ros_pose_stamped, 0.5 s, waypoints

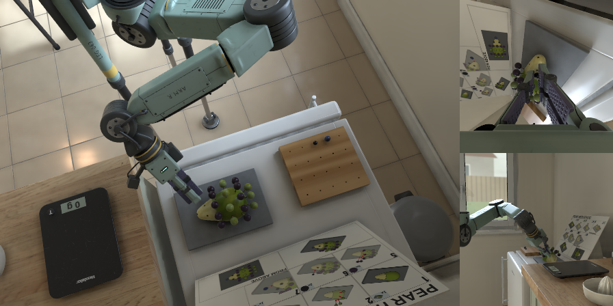R 651 -148 929, 67 12 -74, -74 2 -67, 7. Base. Camera 861 -132 1699, -30 14 -94, 59 81 -6
pose: {position: {x: 0.6514, y: -0.1480, z: 0.9286}, orientation: {x: -0.668, y: 0.650, z: -0.211, w: 0.295}}
gripper: {position: 0.0071}
base: {forward: 0.0000, left: 0.0000, turn_left: 0.000}

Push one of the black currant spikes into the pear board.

pose: {position: {x: 0.6543, y: -0.1463, z: 0.9255}, orientation: {x: -0.666, y: 0.650, z: -0.211, w: 0.298}}
gripper: {position: 0.0053}
base: {forward: -0.0001, left: -0.0001, turn_left: 0.000}
